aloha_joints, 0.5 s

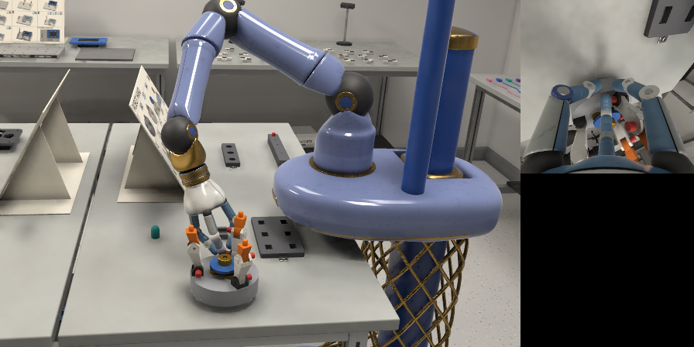R joints 23 59 57 114 -37 48 -95, 365 203 882, -34 21 -91, -77 49 40, 18, tips 0 -18 147, 15 8 146, -15 6 146. Torso joints 591. Base. Camera 470 1319 1526, -15 -91 -39, -99 14 4
[0.403, 1.027, 0.994, 1.994, -0.649, 0.838, -1.654, 0.13, 0.000, -0.018, 0.147, 0.015, 0.008, 0.146, -0.015, 0.006, 0.146, 0.591, 0.000, 0.000, 0.000]

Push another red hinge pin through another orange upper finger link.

[0.429, 1.016, 1.007, 1.996, -0.639, 0.858, -1.674, 0.16, 0.000, -0.018, 0.146, 0.015, 0.009, 0.146, -0.017, 0.014, 0.148, 0.591, 0.000, 0.000, 0.000]
